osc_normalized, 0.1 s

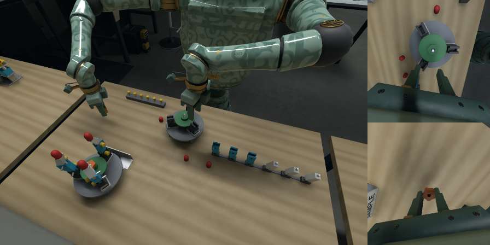R 475 -413 60, 1 0 -100, -77 -64 0, 28. L 425 -6 147, 1 0 -100, -98 22 -1, 41. Base. Camera 825 109 615, -58 -23 -79, -35 94 -2

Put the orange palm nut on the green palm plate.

[-0.026, 0.162, 0.048, -0.002, -0.006, 0.046, 1.00, 0.040, 0.168, 0.003, 0.004, 0.004, 0.051, 0.25, 0.000, 0.000, 0.000]
